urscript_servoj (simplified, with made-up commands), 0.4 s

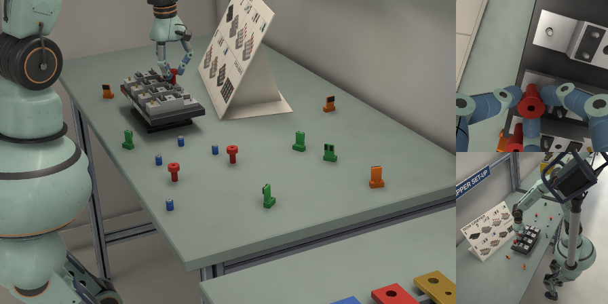R joints -22 9 124 -4 39 -140, 349 140 110, 2 1 -100, -97 26 -2, 20, tips 0 -19 145, 16 9 145, -15 8 145. Torso joints 285. Base. Camera -180 -1578 724, 33 84 -43, 92 -39 -6
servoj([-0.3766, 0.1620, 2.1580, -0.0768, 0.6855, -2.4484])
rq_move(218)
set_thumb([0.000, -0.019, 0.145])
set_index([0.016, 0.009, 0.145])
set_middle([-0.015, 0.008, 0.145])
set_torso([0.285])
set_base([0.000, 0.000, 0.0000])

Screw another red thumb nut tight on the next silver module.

servoj([-0.3758, 0.1666, 2.1503, -0.0725, 0.6979, -1.5240])
rq_move(245)
set_thumb([0.000, -0.008, 0.140])
set_index([0.001, 0.002, 0.137])
set_middle([-0.001, 0.001, 0.137])
set_base([0.000, 0.000, 0.0001])
